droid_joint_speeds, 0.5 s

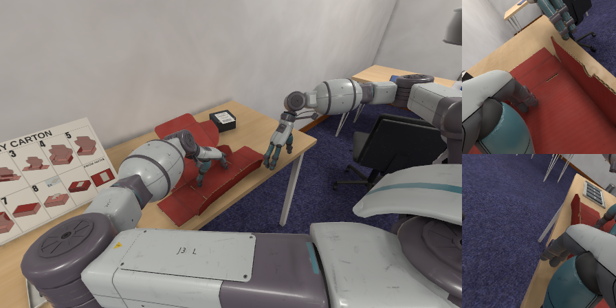R joints 103 59 -87 110 109 -63 -52, 591 -178 865, -8 -5 -100, -10 99 -4, 119, tips 21 -14 152, 30 130 153, 6 130 154. L joints 105 47 -91 97 104 -48 -43, 719 103 839, 3 -3 -100, -14 99 -3, 119, tips 22 17 150, 30 -130 153, 6 -131 154. Torso joints 420. Base. Camera 144 453 1480, 62 -48 -62, -62 -78 -1

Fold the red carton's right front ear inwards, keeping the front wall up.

[-0.02, -0.15, 0.01, -0.23, 0.07, -0.03, -0.09, 0.00, 0.000, 0.000, 0.000, 0.000, 0.000, 0.000, 0.000, 0.000, 0.000, -0.01, 0.00, 0.00, -0.01, 0.00, 0.00, -0.01, 0.06, 0.000, 0.000, 0.000, 0.000, 0.000, 0.000, 0.000, 0.000, 0.000, 0.004, 0.000, 0.000, -0.002]
